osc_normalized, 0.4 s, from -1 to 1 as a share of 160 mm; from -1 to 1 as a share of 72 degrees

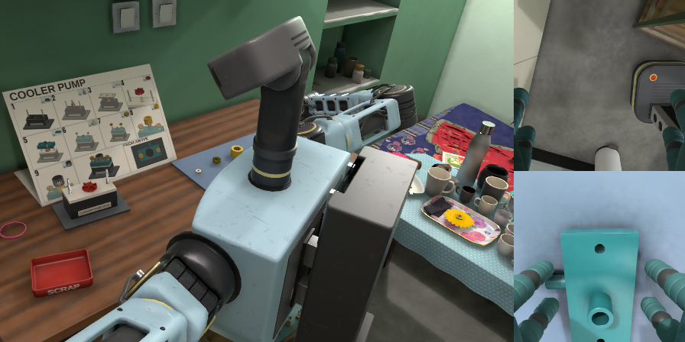R 200 -611 33, 1 0 -100, -89 46 -1, 74, tips 19 -45 131, 19 45 131, -19 45 131, -19 -45 131. L 337 470 221, 0 0 -100, 0 -100 0, 112, tips 19 66 131, 19 -66 131, -19 -66 131, -19 66 131. Base. Camera -160 576 811, 32 -78 -55, -89 -44 11

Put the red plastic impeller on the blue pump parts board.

[0.110, 0.135, 0.374, 0.000, 0.000, 0.000, -0.35, 0.000, 0.000, 0.000, 0.000, 0.000, 0.000, 0.000, 0.000, 0.000, 0.000, 0.000, 0.000, 0.000, 0.000, 0.000, 0.000, 0.000, 0.000, -1.00, 0.000, 0.000, 0.000, 0.000, 0.000, 0.000, 0.000, 0.000, 0.000, 0.000, 0.000, 0.000, 0.000, 0.000, 0.000]
